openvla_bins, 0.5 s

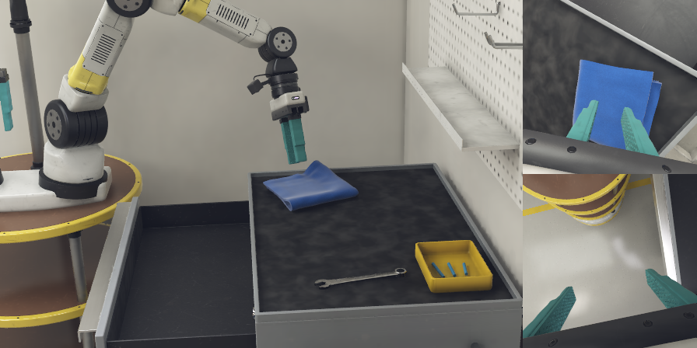R -551 -95 1685, 4 93 36, 100 -5 2, 110. L 81 -37 1986, 17 98 -2, -31 8 95, 38. Camera 1726, -4 -93 -36

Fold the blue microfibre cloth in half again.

128 128 128 128 128 128 255 133 127 112 195 116 150 97
